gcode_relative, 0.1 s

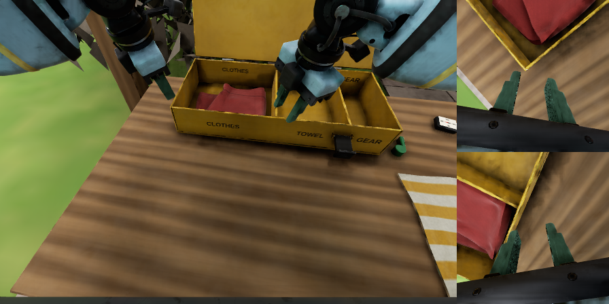R 550 -124 156, 14 13 -98, -86 -47 -18, 36. L 604 142 175, 26 -12 -96, -86 -47 -18, 35. Base. Head 0 52. Camera 209 0 441, 62 0 -79, 0 -100 0

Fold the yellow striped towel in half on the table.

T1 G91 G1 X-6.3 Y-2.0 Z-1.4 A-0.7 B0.0 C3.8 S36.2
T2 G91 G1 X-3.9 Y5.8 Z0.0 A-0.5 B0.2 C3.7 S34.6
